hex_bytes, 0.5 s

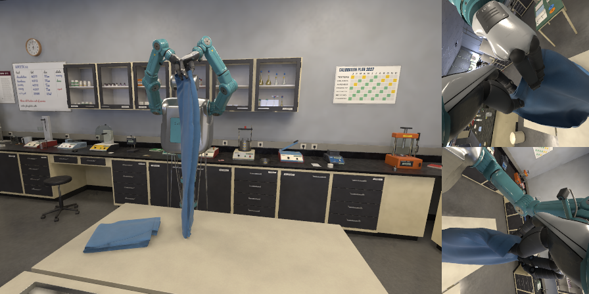R -214 -176 1236, 22 90 -38, 91 -4 42, 1, tips 15 36 125, 22 52 126, 5 54 127. L -186 -181 1183, 7 97 -25, 91 4 42, 2, tips 14 -33 124, 23 -49 125, 8 -51 127. Base. Camera 778, 0 18 98, 100 -1 0

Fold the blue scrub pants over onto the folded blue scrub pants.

7C28BF8197FF7C07D3FFF8008008008008008008008008007B88E07FB7E47C97E6FFF800800800800800800800800800800800800
